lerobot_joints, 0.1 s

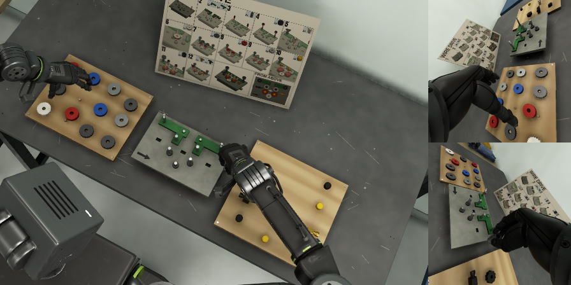R joints 93 66 -108 123 71 -40 19, 461 -176 159, 1 1 -100, 71 71 2, 7, tips 13 29 104, 20 49 105, 5 48 105, -8 36 47, -18 35 43. L joints 72 81 -87 117 88 -42 -11, 450 281 144, 0 0 -100, -71 71 0, 81, tips 13 10 103, 18 -89 104, 3 -90 105, -11 -90 102, -24 -88 86. Torso joints 810. Base. Camera 34 -251 1396, 35 10 -93, 46 -89 8
{"right_j1.pos": 93.1, "right_j2.pos": 65.8, "right_j3.pos": -107.9, "right_j4.pos": 122.9, "right_j5.pos": 70.7, "right_j6.pos": -40.0, "right_j7.pos": 19.4, "right_grip.pos": 9, "right_thumb_x.pos": 12.7, "right_thumb_y.pos": 28.7, "right_thumb_z.pos": 104.2, "right_index_x.pos": 19.7, "right_index_y.pos": 48.8, "right_index_z.pos": 105.0, "right_middle_x.pos": 4.7, "right_middle_y.pos": 48.2, "right_middle_z.pos": 105.2, "right_ring_x.pos": -8.5, "right_ring_y.pos": 36.0, "right_ring_z.pos": 47.4, "right_little_x.pos": -18.3, "right_little_y.pos": 34.8, "right_little_z.pos": 42.8, "left_j1.pos": 72.4, "left_j2.pos": 80.7, "left_j3.pos": -87.0, "left_j4.pos": 117.3, "left_j5.pos": 87.5, "left_j6.pos": -42.1, "left_j7.pos": -11.1, "left_grip.pos": 100, "left_thumb_x.pos": 12.7, "left_thumb_y.pos": 10.4, "left_thumb_z.pos": 103.3, "left_index_x.pos": 17.7, "left_index_y.pos": -89.1, "left_index_z.pos": 104.2, "left_middle_x.pos": 3.3, "left_middle_y.pos": -89.6, "left_middle_z.pos": 105.2, "left_ring_x.pos": -10.5, "left_ring_y.pos": -90.1, "left_ring_z.pos": 102.1, "left_little_x.pos": -23.7, "left_little_y.pos": -88.0, "left_little_z.pos": 85.7, "t1.pos": 810.1, "forward.pos": 0.0, "left.pos": 0.0, "turn_left.pos": 0.0}

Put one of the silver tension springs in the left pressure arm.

{"right_j1.pos": 91.9, "right_j2.pos": 53.2, "right_j3.pos": -105.7, "right_j4.pos": 119.0, "right_j5.pos": 64.5, "right_j6.pos": -42.3, "right_j7.pos": 31.8, "right_grip.pos": 0, "right_thumb_x.pos": 12.6, "right_thumb_y.pos": 39.2, "right_thumb_z.pos": 101.3, "right_index_x.pos": 19.0, "right_index_y.pos": 45.5, "right_index_z.pos": 104.0, "right_middle_x.pos": 4.6, "right_middle_y.pos": 42.9, "right_middle_z.pos": 103.5, "right_ring_x.pos": -8.9, "right_ring_y.pos": 35.5, "right_ring_z.pos": 48.0, "right_little_x.pos": -18.1, "right_little_y.pos": 34.8, "right_little_z.pos": 42.7, "left_j1.pos": 72.4, "left_j2.pos": 80.7, "left_j3.pos": -87.0, "left_j4.pos": 117.3, "left_j5.pos": 87.6, "left_j6.pos": -42.0, "left_j7.pos": -11.1, "left_grip.pos": 100, "left_thumb_x.pos": 12.7, "left_thumb_y.pos": 10.3, "left_thumb_z.pos": 103.3, "left_index_x.pos": 17.7, "left_index_y.pos": -89.0, "left_index_z.pos": 104.3, "left_middle_x.pos": 3.3, "left_middle_y.pos": -89.5, "left_middle_z.pos": 105.2, "left_ring_x.pos": -10.5, "left_ring_y.pos": -90.1, "left_ring_z.pos": 102.1, "left_little_x.pos": -23.7, "left_little_y.pos": -87.9, "left_little_z.pos": 85.7, "t1.pos": 809.9, "forward.pos": 0.1, "left.pos": 0.1, "turn_left.pos": 0.0}
